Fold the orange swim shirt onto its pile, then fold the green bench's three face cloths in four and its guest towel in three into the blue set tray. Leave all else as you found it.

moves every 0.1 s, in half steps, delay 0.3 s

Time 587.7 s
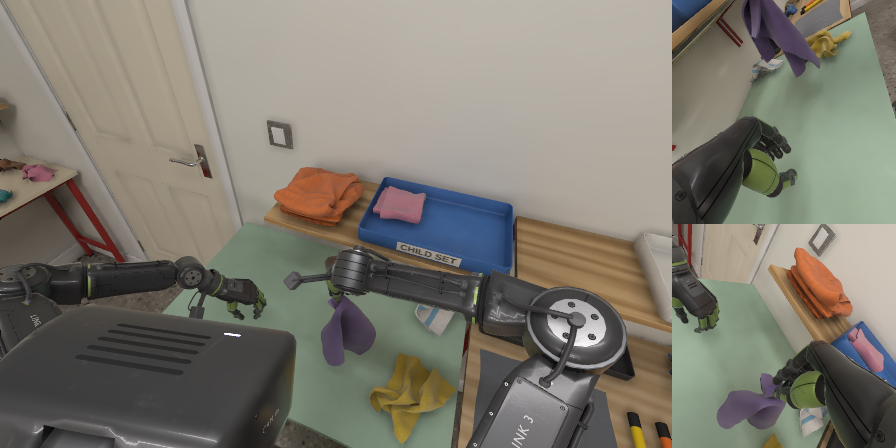C542 R497656364500600501495499600000t513537626i523552626m503551627r487547621l472549609e564590301 L435703379500600500402500478024t515472624i521434625m504434625r487433622l473431609e353623338

R516530500504530500500e486510517
R514534508505524498500e487516520
R514540517508516498500e487526523
R511546525511508497500e486532524
R510548531513504498500e489536524
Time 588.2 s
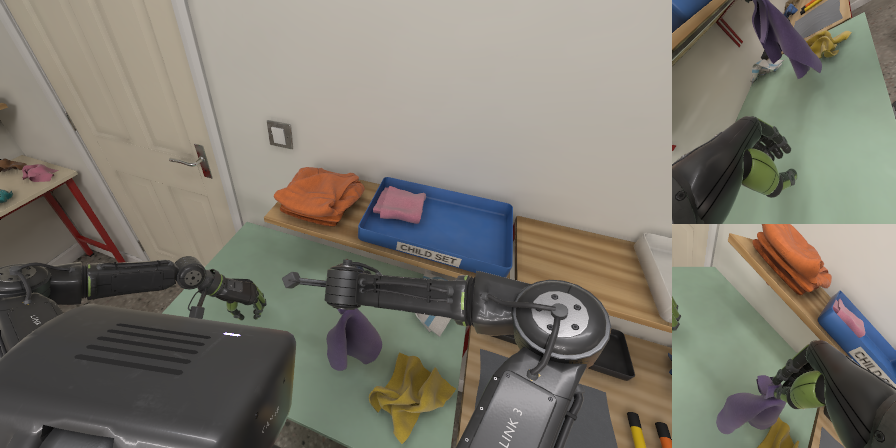C542 R501663365501600504520496598000t513537626i523552626m503551627r487547621l472549609e560591305 L435703379501600500402500478024t515472624i521434625m504434625r487433622l473431609e353623339

R508550530513502498500e487536523
R508550530514502496500
R508550530514504496500
R509548533513504498500
R511548534513502498500e501564514
